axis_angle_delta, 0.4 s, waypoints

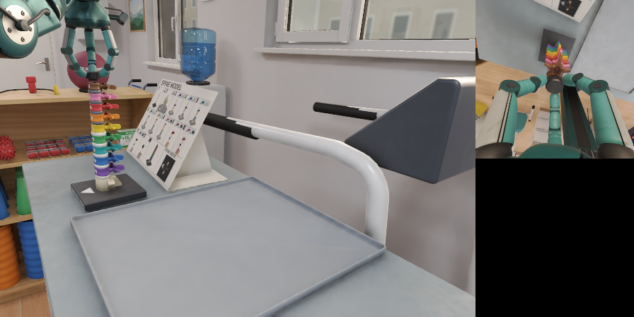R 444 391 1176, 0 1 -100, -20 -98 -1, 32, tips 0 -24 153, 21 12 152, -21 12 152. Base. Camera 272 -439 1231, 55 77 -31, 82 -57 4

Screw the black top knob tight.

position: 0.0 0.0 0.0; gripper: 3.9; thumb: 0.0 -0.4 -0.1; index: 0.3 0.2 0.0; middle: -0.2 0.1 0.0
base: 0.0 0.0 0.0
